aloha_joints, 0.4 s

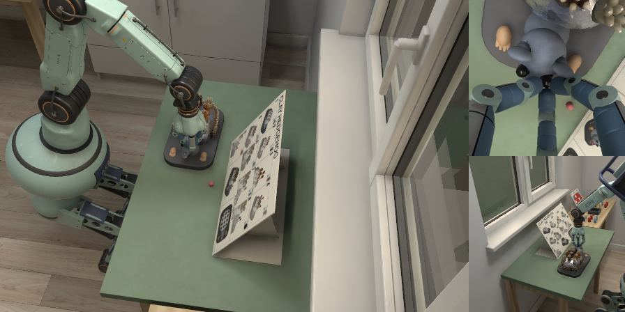R joints 7 -2 121 2 47 2, 360 -43 95, 0 0 -100, 98 -19 0, 4, tips 0 -13 146, 11 6 147, -4 2 145. Torso joints 85. Base. Camera 587 -961 1210, -6 62 -78, 99 13 2
[0.125, -0.027, 2.117, 0.038, 0.829, 0.044, 0.03, 0.000, -0.013, 0.146, 0.011, 0.006, 0.147, -0.004, 0.002, 0.145, 0.085, 0.000, 0.000, 0.000]

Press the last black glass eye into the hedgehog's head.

[0.124, -0.023, 2.115, 0.038, 0.826, 0.045, 0.00, 0.000, -0.009, 0.144, 0.006, 0.002, 0.144, -0.001, 0.000, 0.143, 0.085, 0.000, 0.000, 0.000]
